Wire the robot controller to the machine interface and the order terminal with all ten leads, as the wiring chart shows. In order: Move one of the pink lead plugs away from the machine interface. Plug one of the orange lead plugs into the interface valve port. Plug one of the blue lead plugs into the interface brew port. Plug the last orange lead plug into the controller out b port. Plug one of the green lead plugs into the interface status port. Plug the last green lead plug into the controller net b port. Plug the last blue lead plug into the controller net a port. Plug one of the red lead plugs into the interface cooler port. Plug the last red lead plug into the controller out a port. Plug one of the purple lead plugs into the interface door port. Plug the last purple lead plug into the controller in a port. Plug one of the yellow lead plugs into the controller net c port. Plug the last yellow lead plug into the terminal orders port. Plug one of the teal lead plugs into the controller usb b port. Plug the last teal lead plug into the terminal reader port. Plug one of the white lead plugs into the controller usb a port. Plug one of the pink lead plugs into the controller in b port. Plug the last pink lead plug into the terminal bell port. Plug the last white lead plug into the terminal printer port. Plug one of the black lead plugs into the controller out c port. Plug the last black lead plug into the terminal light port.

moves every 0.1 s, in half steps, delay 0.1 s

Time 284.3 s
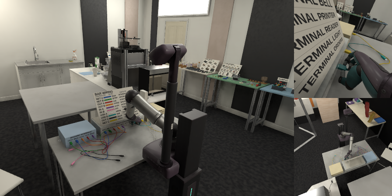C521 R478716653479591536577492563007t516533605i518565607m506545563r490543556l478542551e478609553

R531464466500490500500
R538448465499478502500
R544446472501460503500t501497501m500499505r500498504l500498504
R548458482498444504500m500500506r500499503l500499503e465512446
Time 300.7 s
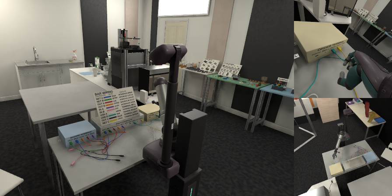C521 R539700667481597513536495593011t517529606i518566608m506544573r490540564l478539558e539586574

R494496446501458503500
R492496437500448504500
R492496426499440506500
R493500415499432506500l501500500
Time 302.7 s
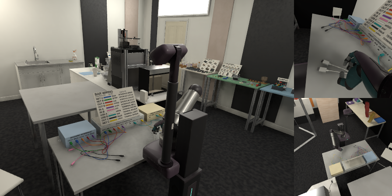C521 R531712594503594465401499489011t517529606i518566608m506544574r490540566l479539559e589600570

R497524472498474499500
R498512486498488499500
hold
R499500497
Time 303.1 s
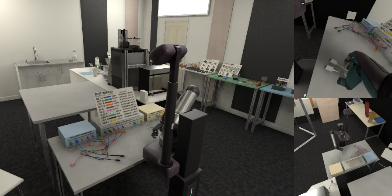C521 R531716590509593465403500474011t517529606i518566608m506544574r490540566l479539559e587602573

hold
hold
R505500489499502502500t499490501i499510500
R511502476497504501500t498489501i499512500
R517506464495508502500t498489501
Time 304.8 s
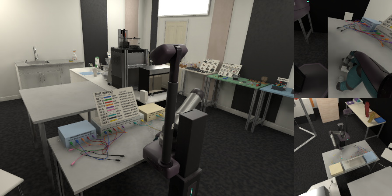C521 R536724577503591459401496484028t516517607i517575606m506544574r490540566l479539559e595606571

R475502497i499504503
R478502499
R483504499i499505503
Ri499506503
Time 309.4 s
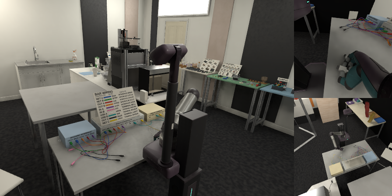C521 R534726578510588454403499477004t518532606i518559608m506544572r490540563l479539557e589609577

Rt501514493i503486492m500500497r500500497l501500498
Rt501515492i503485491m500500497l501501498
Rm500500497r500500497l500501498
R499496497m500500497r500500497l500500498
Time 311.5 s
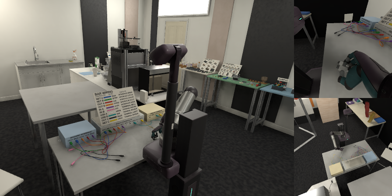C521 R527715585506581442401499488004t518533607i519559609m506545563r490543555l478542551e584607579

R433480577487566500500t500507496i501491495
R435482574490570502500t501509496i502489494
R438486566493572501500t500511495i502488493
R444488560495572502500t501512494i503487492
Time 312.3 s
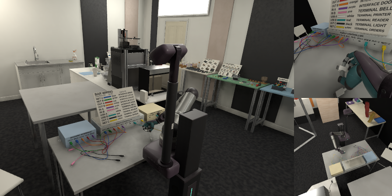C521 R503709610456574449425501566004t518533607i518559608m506545563r490543555l478542551e589607576

R452494546503572499500
R450496545501572498500
R450494545501572498500
R453492544502572496500
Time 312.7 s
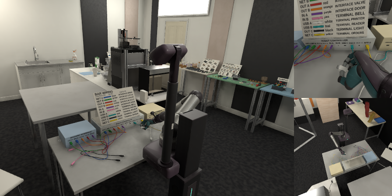C521 R493708619439574473461501592004t518532607i518559608m506545563r490543555l478542551e599619575

R456490543502572496500
R457490542502574496500
R456494539500574496500
R456496539501574494500
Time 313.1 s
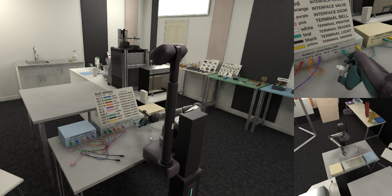C521 R484707629435576501504502600004t518532607i518559608m506545563r490543555l478542551e600645582

R458500533500572491500
R462504531500572491500e369532574
R468510522497570488500e364526565
R473516521493568486500e363524553
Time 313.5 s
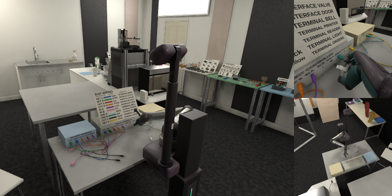C521 R477708636445579527546502589004t518532607i518559608m506545563r490543555l478542551e579651594

R476522518490560484500e373520541
R478526519486550483500e390518528
R483528517485532484500e413518517
R488524512486518487500
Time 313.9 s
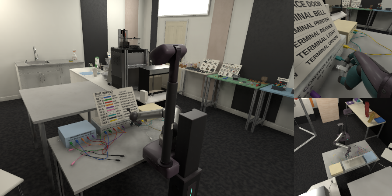C521 R474713641464585537574502567004t518532607i518559608m506545563r490543555l478542551e559655600

R495514506493508492500t500510494i502489493
Rt500506497i502492496
R500500500
hold
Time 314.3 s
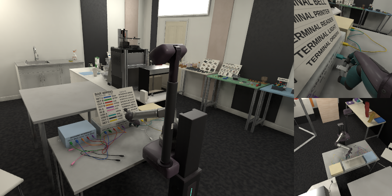C521 R473715642470589535578501563004t518532607i518559609m506545563r490543555l478542551e555656600

hold
hold
R497498503503498495500
R492496507502494490500
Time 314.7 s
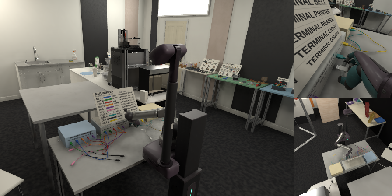C521 R473716642470589535578501563004t518532607i519559609m506545563r490543555l478542551e555655600

R488496512503492488500
R490498513502494490500
R491498514
R490498511
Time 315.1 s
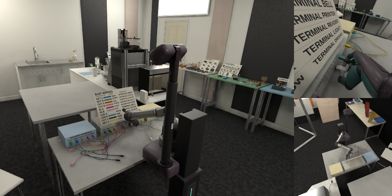C521 R471715644475590536575495566004t518532607i519559609m506545563r490543555l478542551e551654601

R492498512
R493498510
hold
R496498505t501507496i501491494
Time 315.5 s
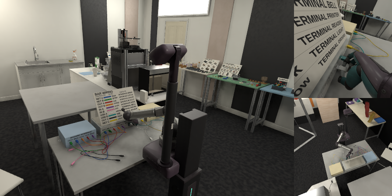C521 R470715646475590536575495566004t517533607i519559609m506545563r490543555l478542551e550654601

Rt502509495i501489493
Rt503510495i502488493
Rt504512494i503486492
Rt504513494i503485491
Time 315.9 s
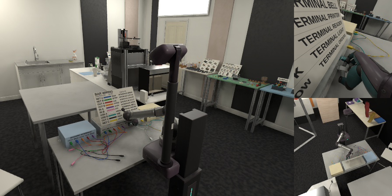C521 R470715647475590536575495566004t516533606i519559609m506545563r490543555l478542551e549654601

Rt504513493i502484490
hold
hold
hold
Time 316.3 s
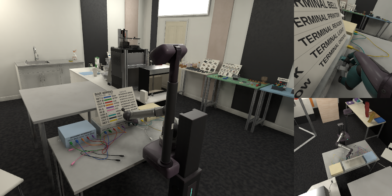C521 R469715647475590536575495566004t516533606i519559609m506545563r490543555l478542551e549654601

hold
hold
hold
hold
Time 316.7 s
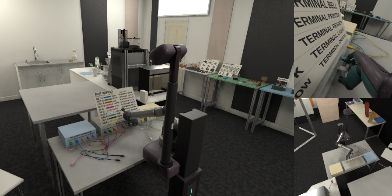C521 R469715647475590536575495566004t517533606i519559609m506545563r490543555l478542551e549654601

hold
hold
hold
hold
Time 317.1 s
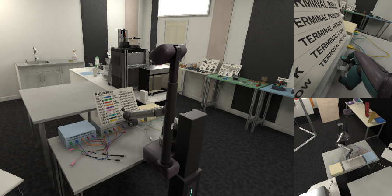C521 R469715647475590536575495566004t517533606i519559609m506545563r490543555l478542551e549654601

hold
hold
R504498491
R510500483t505519490i505480486
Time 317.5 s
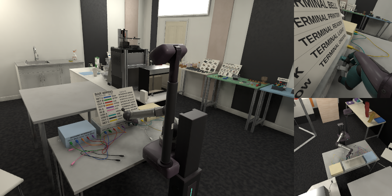C521 R469715647475590536575495566004t517533606i519559609m506545563r490543555l478542551e550654601

R516500474t504520488i505479484
R522498473t501518490i504481488e519508498
R518498475t499514493i503485492m500501499r500501499l500501499e519508498
R513500482t499511495i502488494
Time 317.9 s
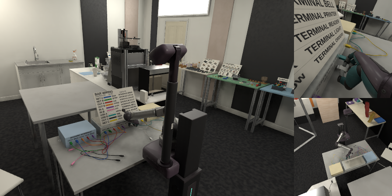C521 R472715643475590536575495566004t519533606i518558608m506545563r490543555l478542551e553654601

R507500490
Rl500499500
R503498497r500499501
hold
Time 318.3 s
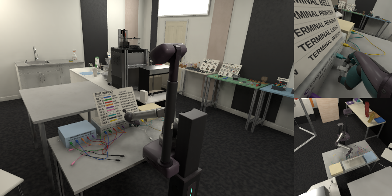C521 R473716641475590536575495566004t518533607i518559609m506546562r490543555l478542550e554654600

hold
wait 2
R497498503503502497500
R492496507504506495500
R490496513507510494500
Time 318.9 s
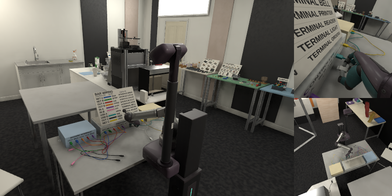C521 R473715642476590537576493565005t518533607i518559609m506546562r490543556l478542550e552654601

R489498515507512494500
R489498515507510494500
R488498512504506495500
R489498510
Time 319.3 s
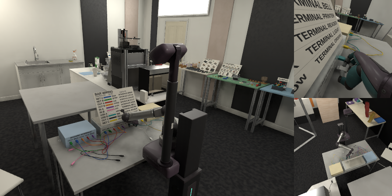C521 R471715645482589542579488560005t518533607i518559609m506546562r490543556l478542550e546654601

R490498511
R493500510
R493500510
hold
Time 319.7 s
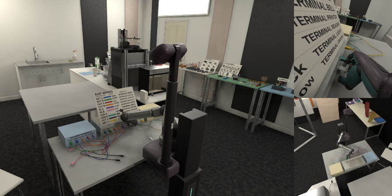C521 R469715647482589542579488559005t518533607i518559609m506546562r490543556l478542550e544654601

Rt502514493i503486491m500499501l501500501
Rt503516491i503484489
R499498502t504518490i504482488
Rt504520488i504480486
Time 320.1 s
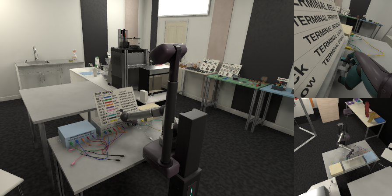C521 R469715647482589542580488559004t518533606i520559609m506545563r490543556l478542551e544654601

Rt504524485i504477482
Rt505525484i505476482
R499498502
hold
R498498504500502500500
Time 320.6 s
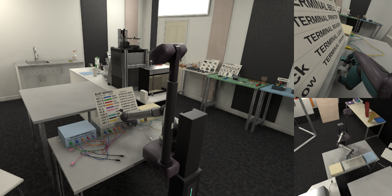C521 R469715647482589542579488560004t518533607i518559609m506545563r490543556l478542551e543654601

R496496505500506500500
R493496506500510500500
R490496507500512500500
R489496510502514501500
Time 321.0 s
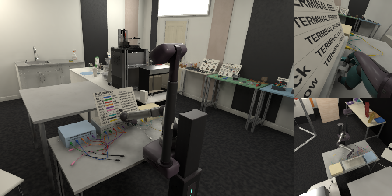C521 R469715647484589542582488556003t517534606i518558609m506545563r490543556l478542551e541655601

R488496512
R487496514
R490496513t505524484i506475481
R491496509
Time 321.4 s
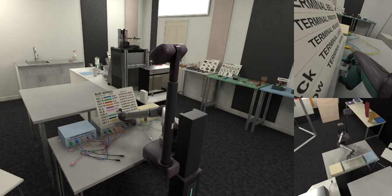C521 R468715648486589544585488552003t516534606i518559609m506545563r490543556l478542551e538655601

hold
hold
R502490496500500500500t505522486i505477483m500500501r499500501
R510482483t504512494i503487491m500499505r500498503l501498502
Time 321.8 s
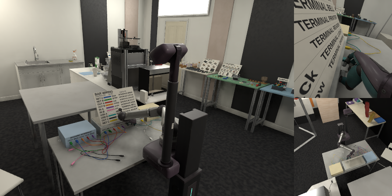C521 R468715648486589544585488552003t516534606i518559610m506545563r490543556l478542551e538655601

R517458464500496500500t502500500i500501497m500499509r500499505l500499504
R518432442500488500500t501495500i499506498m500501508r500498505l500498505
R505422412500474500500t500494500i498506498m500500506r500499504l500499504
R485438394499460502500m500500502r500500502l500500502e527400495
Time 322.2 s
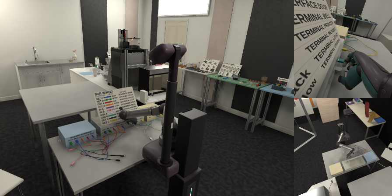C521 R470706640483589543581488558008t518531606i518563607m506545572r490541562l478539556e544649601

R459458384497448501500t500498500m500500502r500500502l501500502e510410493
R441470380497442501500m500500501r500500502e494436493
R428486380497440503500r500500502l500500502e482478496
R420494383497440503500i500499500r500500502l500500502e472492498
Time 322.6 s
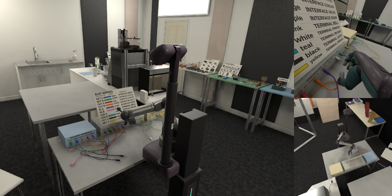C521 R460700618469589534557489581011t518529606i517566608m506544574r490541564l479539558e544637600

R418500387497442503500e463498498
R415500388497442503500r500499501e463496498
R414500390497442503500e459502499
R414498392497440501500e455504497
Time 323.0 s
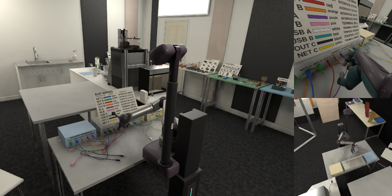C521 R444700598458589519525491597011t518529606i517565608m506544574r490540566l478539560e537636600

R414498392497440501500e455504497
R413498393497442501500e452504495
R411500393495442502500e447506491
R408504394495442502500e443510489
